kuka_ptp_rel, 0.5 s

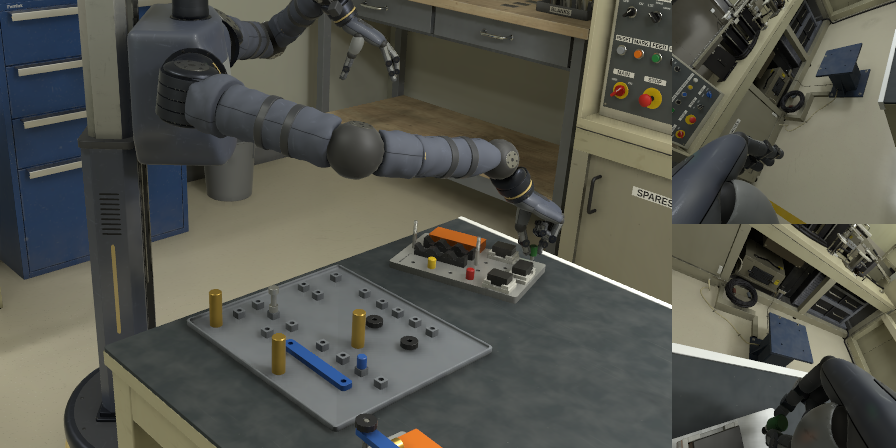R joints 82 32 -95 63 72 -45 27, 726 -201 51, 0 0 -100, 98 22 0, 4, tips 16 32 124, 17 58 125, 7 45 62, -11 43 56, -22 42 51. L joints 49 68 -19 135 71 -101 50, 423 293 256, 0 0 -100, -100 0 0, 96, tips 15 12 123, 21 -106 124, 4 -106 125, -12 -107 122, -28 -104 102. Torso joints 561. Base. Camera 275 -1794 802, 4 91 -41, 100 -3 3

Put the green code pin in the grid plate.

R: PTP_REL {A1 -0.30, A2 -0.42, A3 -0.26, A4 -0.50, A5 -0.79, A6 0.02, A7 0.78}
R: GRIP(0.0)
L: PTP_REL {A1 0.05, A2 -0.06, A3 -0.05, A4 -0.03, A5 -0.04, A6 -0.04, A7 -0.01}
